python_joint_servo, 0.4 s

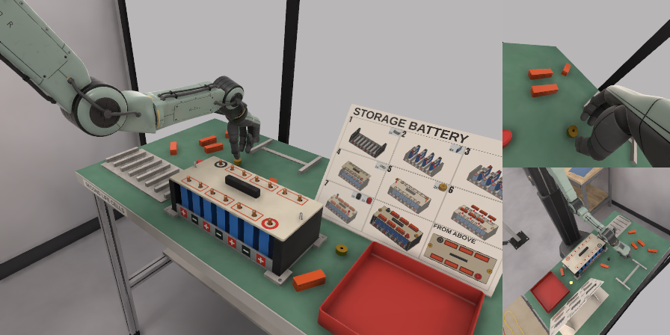R joints -1 26 63 15 -55 -25, 737 74 912, 0 0 -100, 93 36 0, 33, tips 20 31 148, 31 83 149, 8 84 149, -14 48 79. Torso joints 821. Base. Camera 70 -658 1414, 61 62 -49, 72 -69 2
arm.servo_j([-0.018, 0.446, 1.108, 0.261, -0.955, -0.436])
arm.gripper.move(0.033)
arm.move_thumb(0.020, 0.031, 0.148)
arm.move_index(0.031, 0.083, 0.149)
arm.move_middle(0.008, 0.084, 0.149)
arm.move_ring(-0.014, 0.048, 0.079)
torso.move(0.821)
base.move(0.000, 0.000, 0.000)

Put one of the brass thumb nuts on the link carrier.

arm.servo_j([-0.021, 0.444, 1.100, 0.263, -0.944, -0.435])
arm.gripper.move(0.039)
arm.move_thumb(0.019, 0.027, 0.149)
arm.move_index(0.031, 0.085, 0.150)
arm.move_middle(0.008, 0.085, 0.150)
arm.move_ring(-0.014, 0.049, 0.079)
